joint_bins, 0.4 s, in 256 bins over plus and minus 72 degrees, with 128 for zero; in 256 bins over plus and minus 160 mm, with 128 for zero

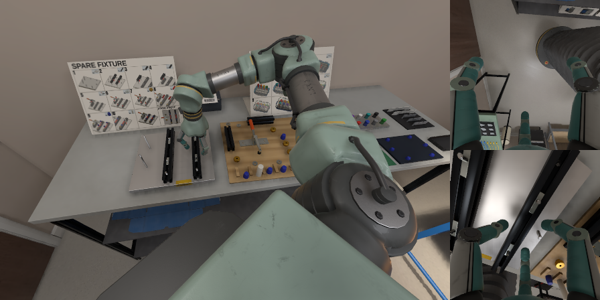R joints 101 50 -114 107 -116 85 -23, 486 -281 61, 5 -1 -100, -58 -82 -2, 63, tips 0 -40 147, 34 20 147, -34 20 147. L joints -3 127 24 125 -79 100 -80, 307 333 323, 0 0 -100, 0 -100 0, 142, tips 0 82 147, 71 -41 147, -71 -41 147. Torso joints 379. Base. Head -43 49. Camera 82 -53 551, 48 -45 -75, -68 -74 0

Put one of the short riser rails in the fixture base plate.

129 128 128 128 128 129 128 113 128 128 128 128 128 128 128 128 128 128 128 128 128 128 128 128 255 128 128 128 128 128 128 128 128 128 128 128 128 128 128 128
